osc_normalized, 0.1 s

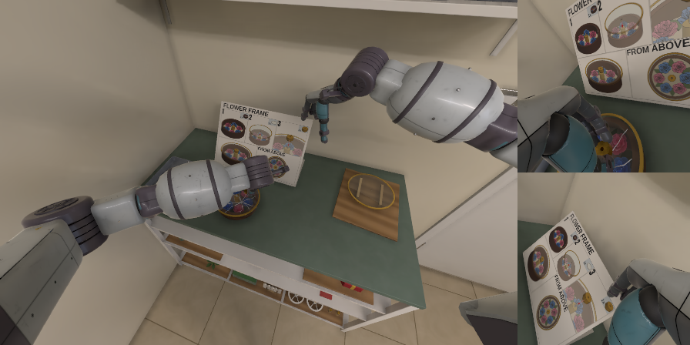R 694 -296 312, 0 -1 -100, 98 19 0, 83, tips 21 -14 152, 22 125 154, 8 54 93. L 622 -46 92, 0 0 -100, -94 -35 0, 16, tips 21 -41 152, 33 -77 153, 9 -79 154. Base. Head -9 48. Camera 127 -12 732, 67 -11 -74, -16 -99 0

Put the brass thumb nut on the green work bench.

[0.000, 0.000, 0.000, 0.000, 0.000, 0.000, -0.40, 0.000, 0.000, 0.000, 0.000, 0.000, 0.000, 0.000, 0.000, 0.000, -0.031, -0.122, -0.005, -0.004, 0.002, -0.110, 0.97, 0.000, 0.000, 0.000, 0.000, 0.000, 0.000, 0.000, -0.006, 0.006, 0.000, 0.000, 0.000, 0.000, 0.000]
